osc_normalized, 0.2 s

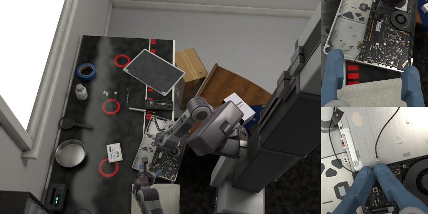R 362 -210 33, -4 -39 -92, -99 11 -1, 0. L 391 -6 154, -6 -71 -70, -100 9 0, 72. Base. Camera 301 486 1491, 7 -53 -85, -98 -20 4

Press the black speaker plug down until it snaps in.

[0.000, 0.000, 0.000, 0.000, 0.000, 0.000, 0.86, 0.000, 0.000, 0.000, 0.000, 0.000, 0.000, -1.00, 0.000, 0.000, 0.000]
